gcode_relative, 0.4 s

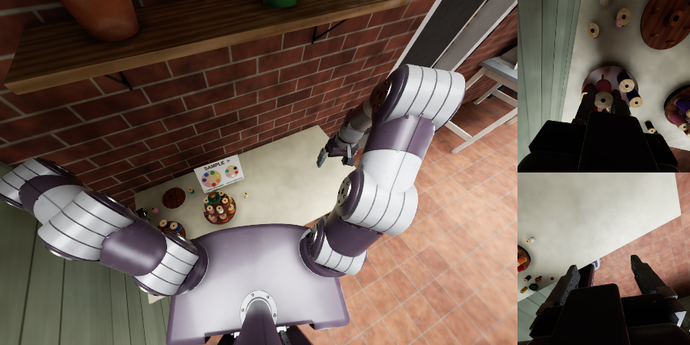R 385 -339 1132, 0 0 -100, 0 -100 0, 94. L 251 463 934, 1 0 -100, 47 -88 1, 31. Base. Camera 8 -6 1740, 51 -5 -86, -10 -100 0

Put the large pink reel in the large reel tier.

T1 G91 G1 X0.4 Y0.1 Z-0.1
T2 G91 G1 X-0.6 Y-0.1 Z-2.6 A0.0 B0.0 C0.0 S21.6
